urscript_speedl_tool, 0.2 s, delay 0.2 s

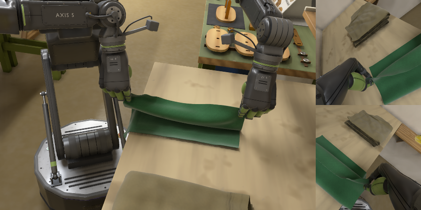R -50 502 661, 16 94 30, 1 30 -95, 0, tips 15 39 125, 17 51 125, 6 45 63, -10 43 56, -22 42 51. L 254 502 612, 0 95 30, 17 -30 94, 0, tips 14 -38 125, 17 -49 125, 6 -45 63, -10 -43 56, -22 -42 51. Base. Camera 1383, 4 62 78, 100 -6 0

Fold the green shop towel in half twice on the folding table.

speedl(in_tool([-0.013, 0.054, 0.046, 0.17, -0.01, 0.03]), a=5) # right
rq_move(255) # right
set_thumb([0.000, 0.000, 0.000]) # right
set_index([0.000, 0.000, 0.000]) # right
set_middle([0.000, 0.000, 0.000]) # right
set_ring([0.000, 0.000, 0.000]) # right
set_little([0.000, 0.000, 0.000]) # right
speedl(in_tool([-0.002, -0.057, 0.045, -0.17, 0.00, -0.01]), a=5) # left
rq_move(255) # left
set_thumb([0.000, 0.000, 0.000]) # left
set_index([0.000, 0.000, 0.000]) # left
set_middle([0.000, 0.000, 0.000]) # left
set_ring([0.000, 0.000, 0.000]) # left
set_little([0.000, 0.000, 0.000]) # left
set_base([0.000, 0.000, 0.00])
